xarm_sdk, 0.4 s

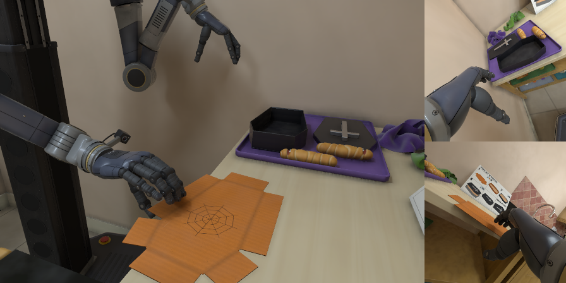R 362 -275 797, 66 -23 -72, 68 -24 69, 77, tips 15 1 124, 21 92 125, 4 94 125, -12 95 122, -28 96 107. L 369 215 992, 0 0 -100, -100 0 0, 96, tips 15 12 123, 21 -106 124, 4 -106 125, -13 -107 122, -28 -104 102. Base. Camera 527 -710 1102, -16 91 -38, 98 18 2
right.set_servo_cartesian([361.9, -275.1, 796.6, 136.1, -0.1, 70.9])
right.set_gripper_position(679)
right.move_thumb(15.1, 1.2, 124.2)
right.move_index(20.7, 91.9, 125.4)
right.move_middle(4.0, 94.0, 125.2)
right.move_ring(-12.5, 94.5, 121.8)
right.move_little(-28.0, 96.0, 106.6)
left.set_servo_cartesian([369.5, 215.1, 991.9, 179.9, 0.0, -90.0])
left.set_gripper_position(850)
left.move_thumb(15.0, 12.0, 123.1)
left.move_index(21.1, -105.7, 124.2)
left.move_middle(4.0, -106.2, 125.3)
left.move_ring(-12.6, -106.9, 121.5)
left.move_little(-28.2, -104.4, 102.2)
base.move(0.0, 0.0, 0.0)

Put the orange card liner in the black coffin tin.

right.set_servo_cartesian([370.0, -276.3, 800.8, 129.6, 0.2, 67.6])
right.set_gripper_position(478)
right.move_thumb(15.0, 12.3, 124.2)
right.move_index(20.7, 80.0, 125.5)
right.move_middle(4.0, 80.1, 125.0)
right.move_ring(-12.5, 82.0, 121.9)
right.move_little(-27.8, 84.0, 109.4)
left.set_servo_cartesian([369.5, 215.3, 991.8, 179.9, 0.0, -90.0])
